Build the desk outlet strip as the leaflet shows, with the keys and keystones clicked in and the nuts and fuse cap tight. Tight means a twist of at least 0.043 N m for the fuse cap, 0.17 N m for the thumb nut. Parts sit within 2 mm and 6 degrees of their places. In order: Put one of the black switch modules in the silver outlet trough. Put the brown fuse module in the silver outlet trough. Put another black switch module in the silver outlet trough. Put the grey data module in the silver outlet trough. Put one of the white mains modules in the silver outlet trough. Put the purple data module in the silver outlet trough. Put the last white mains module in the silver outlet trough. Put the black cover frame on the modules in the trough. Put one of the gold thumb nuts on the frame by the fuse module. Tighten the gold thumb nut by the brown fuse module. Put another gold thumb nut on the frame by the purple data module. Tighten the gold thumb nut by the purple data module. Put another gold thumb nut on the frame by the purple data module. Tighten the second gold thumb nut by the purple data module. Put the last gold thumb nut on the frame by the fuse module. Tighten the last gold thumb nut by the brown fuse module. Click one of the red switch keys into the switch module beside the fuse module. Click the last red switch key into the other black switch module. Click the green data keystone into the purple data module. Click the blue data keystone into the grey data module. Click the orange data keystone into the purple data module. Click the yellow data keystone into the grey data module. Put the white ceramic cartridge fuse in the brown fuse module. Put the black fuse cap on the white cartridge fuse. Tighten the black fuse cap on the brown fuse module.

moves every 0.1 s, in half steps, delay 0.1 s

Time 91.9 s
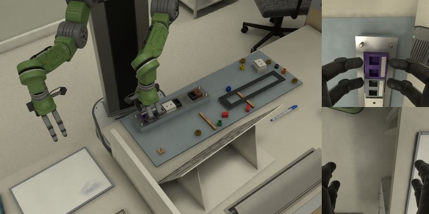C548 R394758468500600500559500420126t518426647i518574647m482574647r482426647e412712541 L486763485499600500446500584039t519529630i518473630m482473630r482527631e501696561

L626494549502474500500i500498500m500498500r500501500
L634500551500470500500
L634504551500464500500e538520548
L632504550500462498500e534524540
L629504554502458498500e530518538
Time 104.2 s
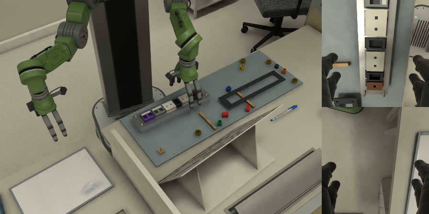C548 R394757468500600500559500420126t518426647i518574647m482574647r482426647e412713541 L519758506498600499449500586126t518573647i518427646m482427647r482573647e511703583

hold
L517486506t500496500i500503500m500502500r500497500
L536476512t500489500i500508500m500508500r500491500
L575486523500498500500t500488500i500512500m500512500r500488500
L608506532t500490500i500512500m500511500r500488500
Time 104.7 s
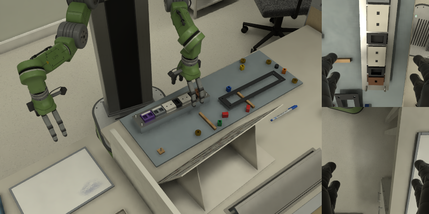C548 R394757468500600500559500420126t518426647i518574647m482574647r482426647e412713541 L524755507498600498449500586119t518566647i518432647m482432647r482568647e513702584

L629516539500496502500t500493500i500511500m500511500r500488500
L632516540t500495500i500511500m500511500r500488500
L632516540498496500500t500496500i500511500m500511500r500489500
L631518538498496500500t500495500i500505500m500504500r500495500
L631518538t500493500i500504500m500504500r500496500
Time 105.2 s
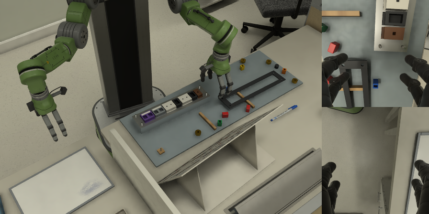C548 R394757468500600500559500420126t518426647i518574647m482574647r482426647e412713541 L556760517496600498446500584091t518556647i518449647m482449647r482550647e521704584

L631516538498496500500t500498500m500501500
L629516539t500495500i500516499m500516499r500484499
L623518538t500501500i500501500m500501500r500499500
L590526528498498498500t500497500i500503500m500503500r500498500
L552530516i500493500m500494500r500507500
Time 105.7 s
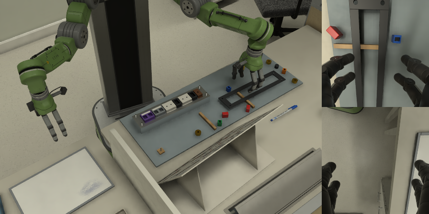C548 R394757468500600500559500420126t518426647i518574647m482574647r482426647e412713541 L588764526494600497444500583077t518550647i518457647m482456647r482542646e535705580

L519522506i500496500
hold
hold
L498500500500500498500
hold
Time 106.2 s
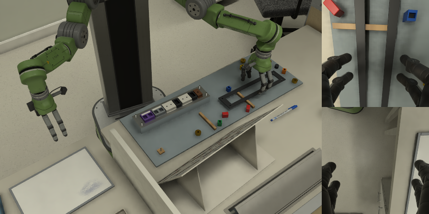C548 R394757468500600500559500420126t518426647i518574647m482574647r482426647e412713541 L592768528495600496443501582080t518549647i518452647m482452647r482547646e536706579

hold
Re500490500 L500506502502500500500e503490497
L500514500
L500520500502502500500
L500524502
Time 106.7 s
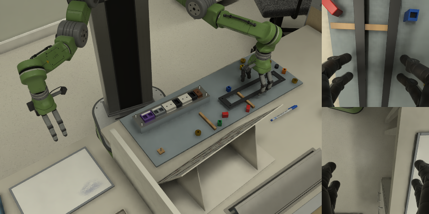C548 R394757468500600500560500420126t518426647i518574647m482574647r482426647e412712541 L593770527495600497444500583081t518549647i518452647m482452647r482547646e537705578

L500518502500500500500
L500512502
L500506502
hold
hold
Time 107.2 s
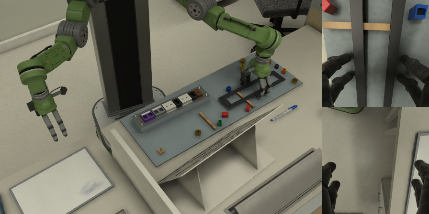C548 R394757468500600500559500420126t518426647i518574647m482574647r482426647e412712541 L593774527495600498444499583081t518549647i518452647m482452647r482547646e537706578

Lt500497500i500503500m500503500r500497501
Lt500494500i500505500m500505500r500494501
Lr500495500
Li500505500m500505500r500495500
Lt500497500i500505500m500505500r500496500
Lt500496500i500500499m500505500r500500499
Lt500500499i500501500m500502500r500498500
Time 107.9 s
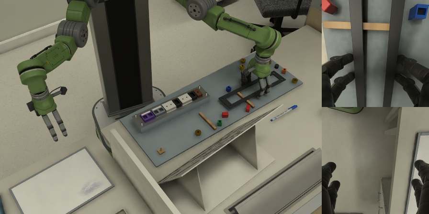C548 R394757468500600500559500420126t518426647i518574647m482574647r482426647e412712541 L593774527495600498444499583070t518543647i518457647m482456647r482542647e537706578

Lt500495499i500509499m500509499r500491499
L500500502t500490498i500518498m500516498r500483498
Lt500487498i500521497m500521497r500479497
hold
L498500502
Lt500488499m500519498
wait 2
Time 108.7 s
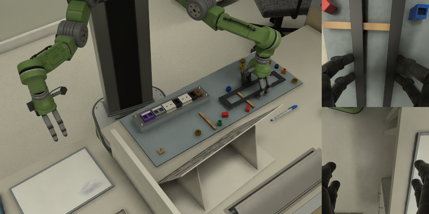C548 R394757468500600500560500420126t518426647i518574647m482574647r482426647e412712541 L593774527495600498444499583067t518541646i518458646m482458646r482541646e537706579

L498480502
L490456498
L466432488
L435426481500502500500
L408440473500502498500
L391464467502502498500
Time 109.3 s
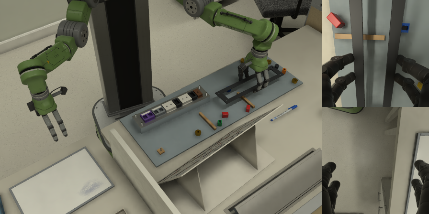C548 R394757468500600500559500420126t518426647i518574647m482574647r482426647e412712541 L584761524496600497444500583067t518541646i518458646m482458646r482541646e530702581

L381486463502502500500
Re500498498 L380494461502504500500e457504509
L380500461
L379500463500504500500
L379500463
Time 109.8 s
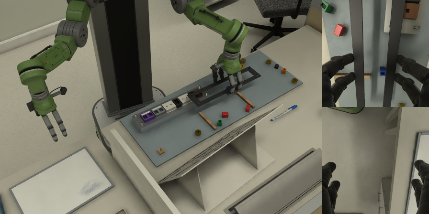C548 R394757468500600500559500420126t518426647i518574647m482574647r482426647e412711541 L554758514498600499446500584067t518541646i518458646m482458646r482541646e518701583

L379500463500502500500
L377498462500502500500
L379500463500502500500
L382498461500502500500
L385500464500502500500
